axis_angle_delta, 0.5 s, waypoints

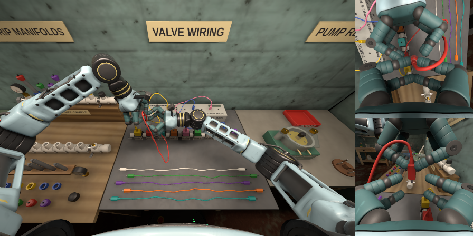R 451 136 205, -5 100 1, 100 5 4, 37, tips 19 -27 112, 19 27 111, -19 27 111, -19 -26 111. L 450 142 220, -1 -25 -97, -98 17 -4, 6, tips 19 11 107, 19 -11 108, -19 -4 107, -19 5 106. Base. Head 0 49. Camera 132 1 590, 66 0 -75, 0 -100 0

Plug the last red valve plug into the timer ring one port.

right position: 1.0 -8.6 3.4; rotation: -0.94 0.15 -0.30 5.8; gripper: 3.7; thumb: 0.0 0.0 0.0; index: 0.0 0.1 0.0; middle: 0.0 0.0 0.0; ring: 0.0 0.0 0.0
left position: 1.8 0.1 0.3; rotation: 0.01 0.02 1.00 9.1; gripper: 0.0; thumb: 0.0 -1.6 -1.5; index: 0.0 2.3 -2.5; middle: 0.0 2.1 -2.4; ring: 0.0 -2.1 -2.3
base: 0.0 0.0 0.0
